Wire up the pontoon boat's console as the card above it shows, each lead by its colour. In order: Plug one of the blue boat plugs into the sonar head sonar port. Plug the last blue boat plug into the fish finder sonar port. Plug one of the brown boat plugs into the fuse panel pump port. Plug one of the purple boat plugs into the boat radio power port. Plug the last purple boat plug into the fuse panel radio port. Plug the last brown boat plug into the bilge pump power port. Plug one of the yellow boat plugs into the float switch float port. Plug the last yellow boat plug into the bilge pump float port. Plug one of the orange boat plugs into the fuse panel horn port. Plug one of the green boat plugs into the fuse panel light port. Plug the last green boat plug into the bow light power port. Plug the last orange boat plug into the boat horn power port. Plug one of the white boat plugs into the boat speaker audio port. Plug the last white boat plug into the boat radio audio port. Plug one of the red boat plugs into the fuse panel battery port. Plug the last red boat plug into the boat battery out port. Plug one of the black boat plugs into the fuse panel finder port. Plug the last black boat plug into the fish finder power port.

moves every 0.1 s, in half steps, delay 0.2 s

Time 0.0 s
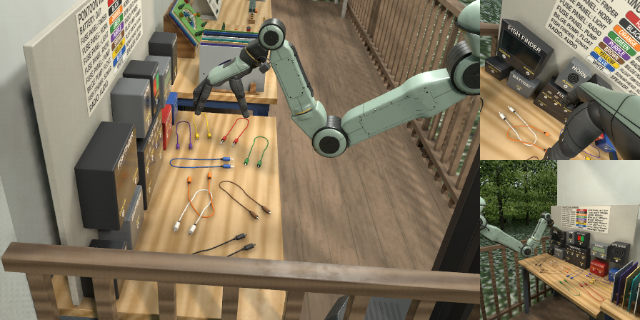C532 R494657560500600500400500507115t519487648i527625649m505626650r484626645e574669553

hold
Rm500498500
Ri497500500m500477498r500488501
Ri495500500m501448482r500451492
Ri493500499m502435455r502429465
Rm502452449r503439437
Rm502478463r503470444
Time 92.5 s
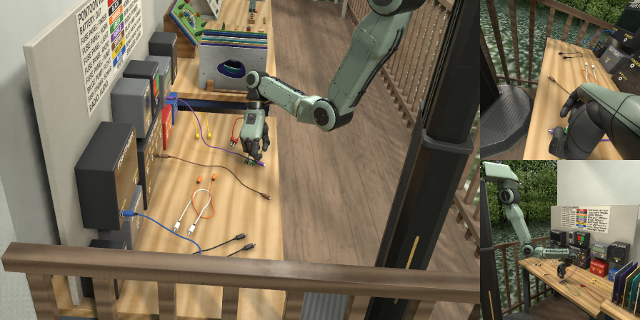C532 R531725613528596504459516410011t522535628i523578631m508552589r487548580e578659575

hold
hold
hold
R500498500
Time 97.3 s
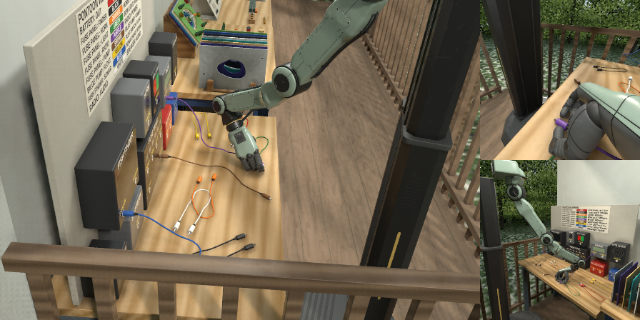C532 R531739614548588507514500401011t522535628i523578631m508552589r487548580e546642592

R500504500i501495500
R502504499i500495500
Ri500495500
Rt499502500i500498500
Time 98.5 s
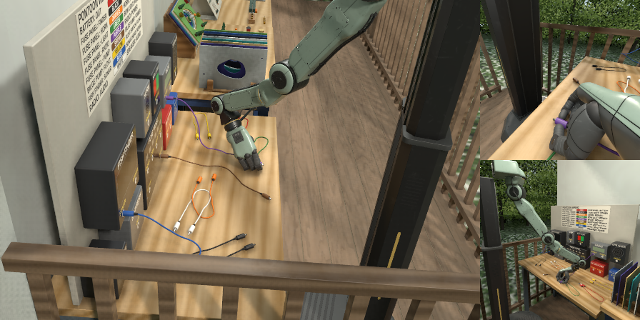C532 R530739615547588507514500401002t523539628i525568630m508552584r487549575e544641593

hold
Rt500506498m500500496r500501497
hold
Rm500501497r500501497
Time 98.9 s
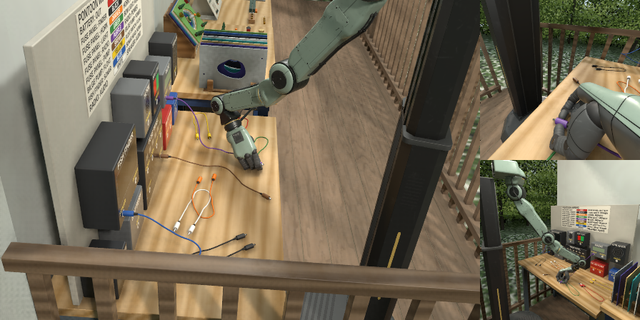C532 R530739615547588507514500401002t523539628i525568630m508553580r487549572e544641593

hold
hold
Ri501494498m500501499r500501498
hold
hold
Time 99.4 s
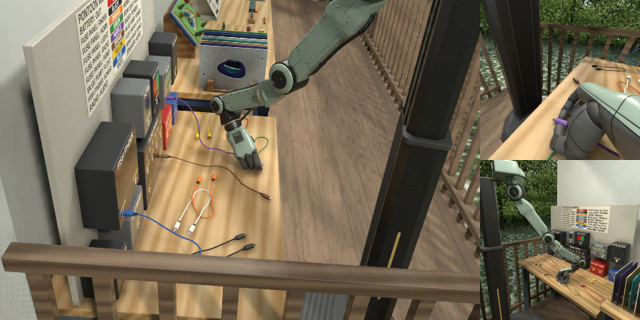C532 R530739615547588506514500401002t523539628i525568630m508553576r487551569e544641593

hold
hold
hold
hold
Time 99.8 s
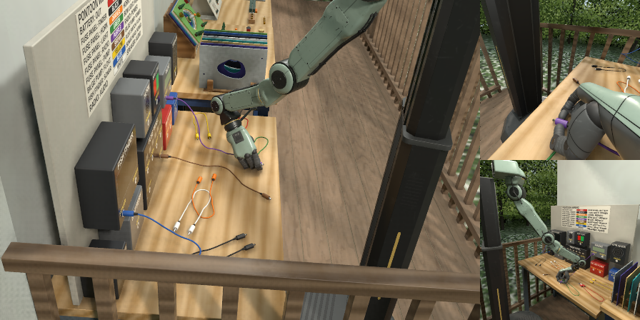C532 R530739614547588506514500401003t523539628i525568630m508554576r486551567e544641593

hold
hold
hold
hold
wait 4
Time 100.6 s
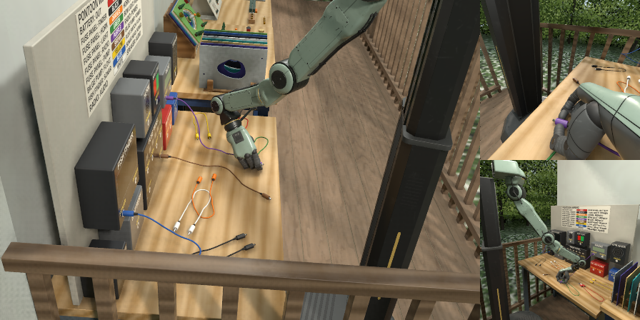C532 R530739614547588506514500401003t523539628i525568630m508554576r486551567e544641593

hold
hold
hold
hold
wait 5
